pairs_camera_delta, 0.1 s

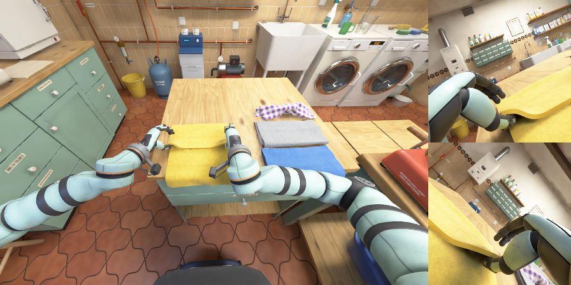R 50 -17 518, -5 0 100, -4 -100 0, 31, tips 13 17 104, 18 61 105, 3 62 105. L -154 -13 509, 43 8 90, 4 99 -10, 32, tips 13 -17 105, 18 -62 106, 3 -62 106. Base. Head -3 34. Camera 1242, 1 -64 -77

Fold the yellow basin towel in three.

R: position x=+2 y=+5 z=-6 rotation rx=-0.1 ry=+0.0 rz=+0.0 grip=+2 thumb thumb_x=+0 thumb_y=-2 thumb_z=+0 index index_x=+0 index_y=+2 index_z=+0 middle middle_x=+0 middle_y=+2 middle_z=+0 | L: position x=+1 y=+6 z=-5 grip=+2 thumb thumb_x=+0 thumb_y=+2 thumb_z=+0 index index_x=+0 index_y=-2 index_z=+0 middle middle_x=+0 middle_y=-2 middle_z=+0 | base forward=+0 left=+0 turn_left=+0.0 | head pan=+0.0 tilt=+0.1
